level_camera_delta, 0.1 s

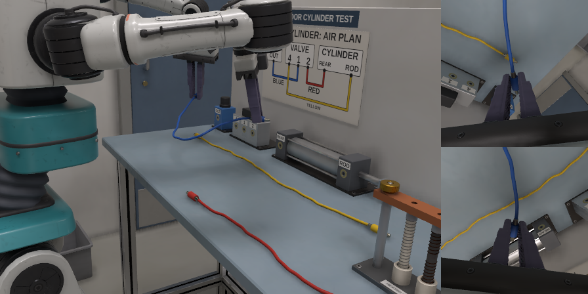R 100 254 1066, 21 97 13, 18 -16 97, 14. L -70 252 1332, 0 96 27, -96 -8 26, 14. Base. Camera 404, 1 30 95, 100 -3 0

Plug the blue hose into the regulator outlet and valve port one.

R480507549504486499487 L500507521501516501487 B500500500
